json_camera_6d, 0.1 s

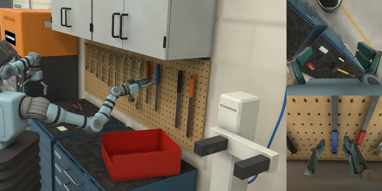R 33 -77 1940, 83 -28 48, -54 -25 80, 54. L -674 -11 2054, -5 96 27, -98 -10 17, 120. Camera 857, 5 -96 -27
{"right": {"position": [0.033, -0.077, 1.940], "rotation": [0.105, 0.927, 0.359, -0.545, -0.249, 0.801], "gripper": 0.054}, "left": {"position": [-0.674, -0.011, 2.054], "rotation": [-0.194, 0.256, -0.947, -0.980, -0.096, 0.175], "gripper": 0.120}}

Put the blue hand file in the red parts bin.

{"right": {"position": [0.039, -0.080, 1.945], "rotation": [0.104, 0.927, 0.360, -0.552, -0.248, 0.796], "gripper": 0.036}, "left": {"position": [-0.674, -0.011, 2.054], "rotation": [-0.194, 0.256, -0.947, -0.980, -0.096, 0.175], "gripper": 0.120}}
